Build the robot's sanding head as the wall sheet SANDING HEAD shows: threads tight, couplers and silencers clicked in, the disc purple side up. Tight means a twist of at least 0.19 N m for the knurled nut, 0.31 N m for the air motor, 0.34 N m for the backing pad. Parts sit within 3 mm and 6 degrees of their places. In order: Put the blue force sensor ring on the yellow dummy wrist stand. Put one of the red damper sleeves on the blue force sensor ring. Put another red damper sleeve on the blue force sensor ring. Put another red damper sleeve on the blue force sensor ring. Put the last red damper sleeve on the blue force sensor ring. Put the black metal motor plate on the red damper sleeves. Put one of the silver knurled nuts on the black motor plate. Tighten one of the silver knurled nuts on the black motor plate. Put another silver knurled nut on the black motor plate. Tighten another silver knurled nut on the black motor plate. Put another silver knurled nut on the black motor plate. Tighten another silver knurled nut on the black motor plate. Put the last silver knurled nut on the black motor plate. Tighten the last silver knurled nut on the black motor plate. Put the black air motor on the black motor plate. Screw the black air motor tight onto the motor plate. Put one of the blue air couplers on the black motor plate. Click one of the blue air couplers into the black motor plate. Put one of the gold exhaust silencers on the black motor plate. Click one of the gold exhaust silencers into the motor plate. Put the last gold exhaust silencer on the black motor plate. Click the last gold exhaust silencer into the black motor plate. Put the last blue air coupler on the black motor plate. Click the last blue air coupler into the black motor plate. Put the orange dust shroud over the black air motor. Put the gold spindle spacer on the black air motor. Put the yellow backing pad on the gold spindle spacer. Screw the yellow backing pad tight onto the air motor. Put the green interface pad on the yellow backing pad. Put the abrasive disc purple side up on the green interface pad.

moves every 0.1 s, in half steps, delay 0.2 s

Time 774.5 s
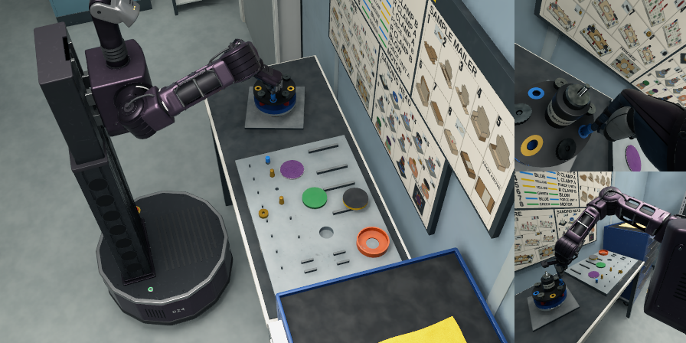C552 R491860616500600500600500491000t507537602i515538604m505536560r491534552l482534547e471779561

Rr500500502l500500501
Ri499505499r500500502l501499502
Rt500499500i500501499
hold
hold
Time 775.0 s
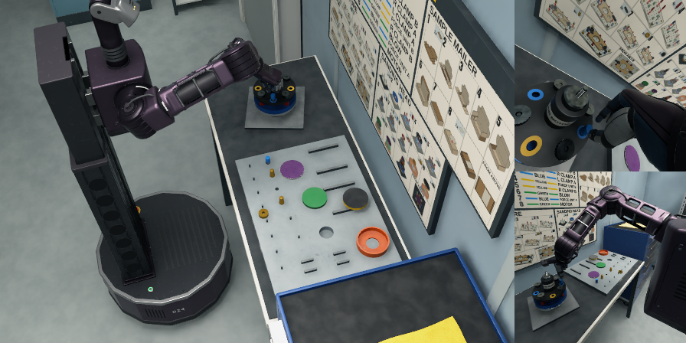C552 R491859615500600500600500491007t512526604i513553605m505537563r491534555l482533550e471779561

hold
Rt501500500i500502500
Rt517503500i499513501m500498507r500499502
Rt535521491i500536497m498513531r500502520l500499508
Rt540537478i507556484m496553541r497530543l496509528
Rt524547466i508548480m495587515r494575532l487542535
Rt507549460i507528483m500572494r494579507l484564516
Rt499545463i505510491m502537483r498555483l487558493
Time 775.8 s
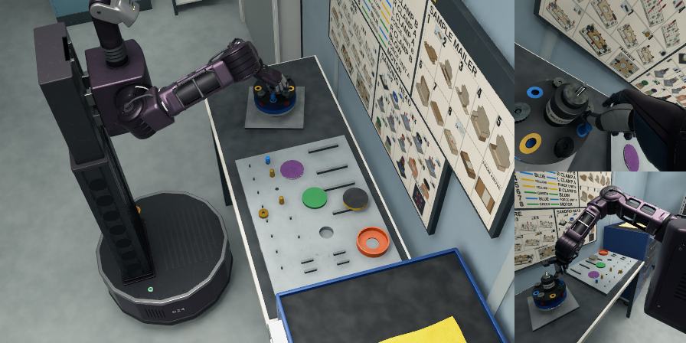C552 R490860613499600499600501492042t546543599i518608594m501588606r488565601l478544580e471779560

Rt501523477i502503497r500513492l495527488
Rt496500500i497490509m501495503r501499500l500509492
R498498496t496486509i492466520m500459516r501476512l502492505
Rt488475509i493439519m501424499r504437504l507460511
Rt478466503i498437508m502426467r505425472l513437492
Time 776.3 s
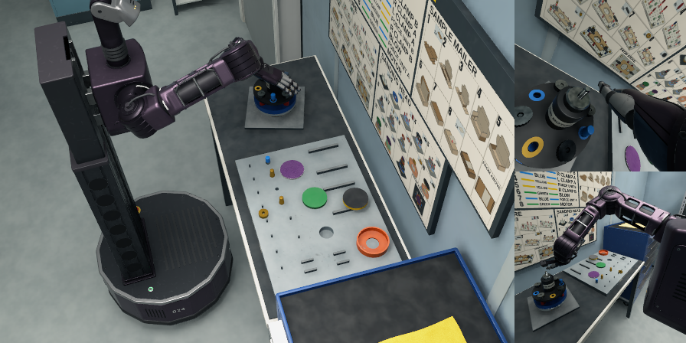C552 R491860616500600500600500491015t548580569i517604597m503610599r486608593l467598577e471779561

Rt476467495i501461499m502458461r504449458l512448471
Rt482476494l512477466
Rt490488496i499497499m500498493l504496483
Rt495497497i500497499m500499495r500500495l501499495
Rt498499498l500500497
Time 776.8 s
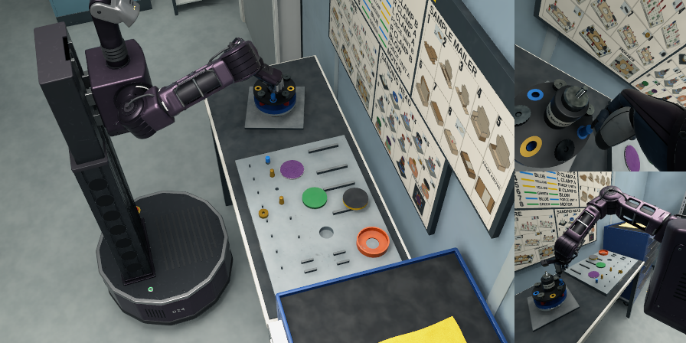C552 R491859615500600500600500491000t520538569i515543605m505537566r491534559l481533553e471779560

Rm500500498
R496500500
R496502500
R494504500
R494506500
R494506500
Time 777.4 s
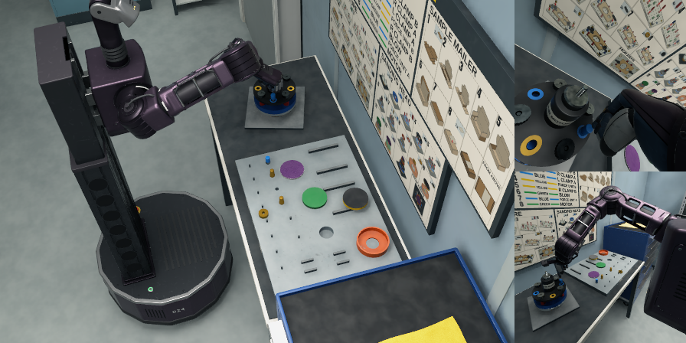C552 R491860615500600500600500491000t518537567i515539604m505536562r491534556l481533550e471779561

R496506500
R496506500
R498506500
R498506502
R498504502
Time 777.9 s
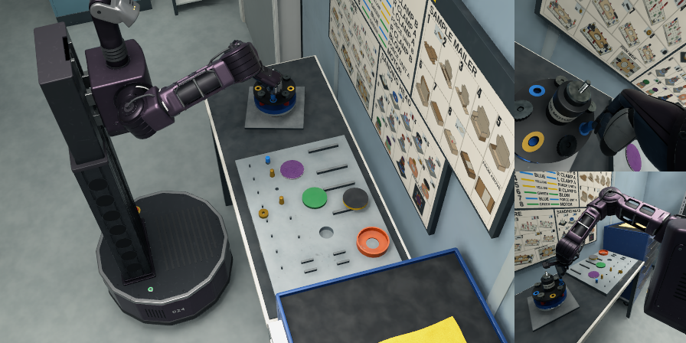C552 R490862615500600500600500491000t518537567i515539604m505536562r491534556l481533550e472780561

R498504500
hold
Ri499502501
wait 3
R498506500
hold
R498508500
hold
R496510500
hold
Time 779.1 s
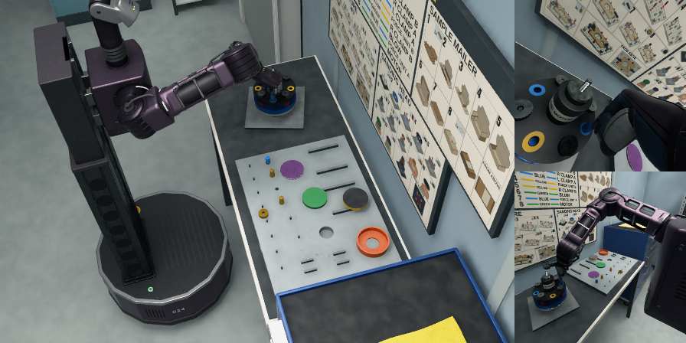C552 R490862615500600500600500491000t518537567i515539604m505536562r491534556l481533550e472781561

R496512500
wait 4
R496514502i499503501
hold
hold
R496516500i499504501
R496518500
hold
Ri499505502
R494520502i499506502
